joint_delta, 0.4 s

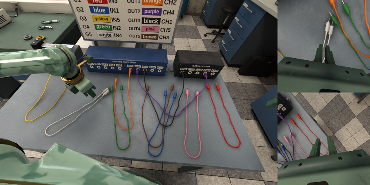R joints 121 69 -111 125 106 -94 99, 463 -319 153, 33 -8 -94, -23 -97 0, 23. L joints 68 81 -74 134 97 -88 58, 374 322 48, 17 -7 -98, -38 -93 0, 9. Torso joints 306. Base. Head 19 53. Camera 148 24 473, 57 20 -80, 33 -94 0

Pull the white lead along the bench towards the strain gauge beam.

L461471481465444537485501 B500500500
